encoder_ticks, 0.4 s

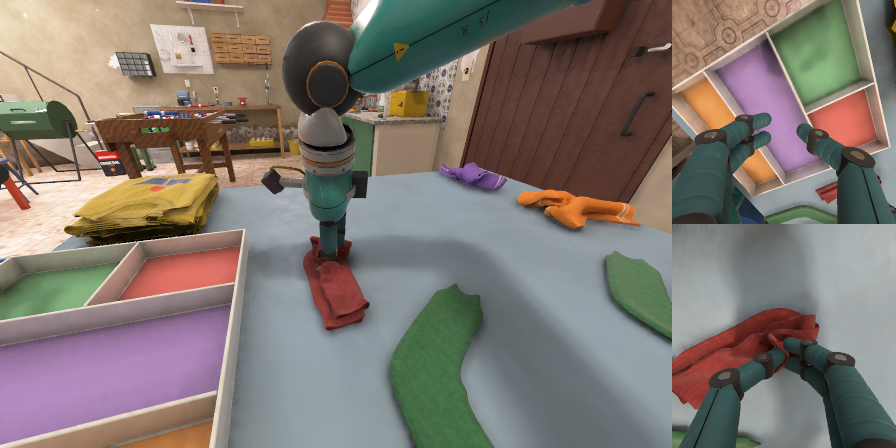R joints 94 41 -96 97 -109 68 -80, 504 -95 33, 28 -9 -96, 91 -30 29, 0, tips 0 -7 144, 12 7 146, -12 7 145. L joints 120 71 -119 113 -72 61 24, 420 241 143, 0 0 -100, 87 -50 0, 27, tips 0 23 146, 12 -22 147, -12 -22 147. Torso joints 481. Base. Head -14 29. Camera 196 -23 243, 85 -22 -48, -25 -97 0
3121,2516,954,3155,813,2825,1143,0,0,-7,144,12,7,146,-12,7,145,3416,2851,693,3336,1232,2739,2322,27,0,23,146,12,-22,147,-12,-22,147,481,0,0,2048,1884,2373

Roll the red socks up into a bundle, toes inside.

3118,2517,958,3147,832,2822,1120,0,0,-3,142,12,2,144,-12,4,144,3416,2851,693,3336,1232,2739,2322,27,0,23,146,12,-22,146,-12,-22,147,481,0,0,2048,1884,2373
